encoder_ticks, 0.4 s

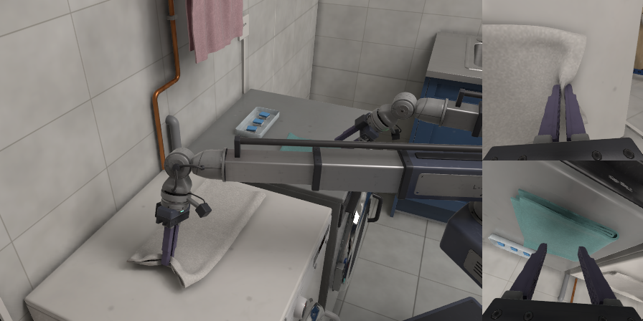R joints -45 53 59 0 -47 -20, 525 310 930, 48 48 -73, -84 49 -23, 51. L joints 66 161 173 -21 -82 -20, 291 906 883, -26 27 -93, -64 67 38, 7. Torso joints 615. Camera -420 965 1633, 78 -27 -56, -34 -94 -1
1535,53,59,2050,1511,1821,51,2795,161,173,1811,1117,1817,7,615

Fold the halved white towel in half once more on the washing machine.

1535,53,59,2051,1511,1820,51,2677,142,154,1543,1116,1958,4,616
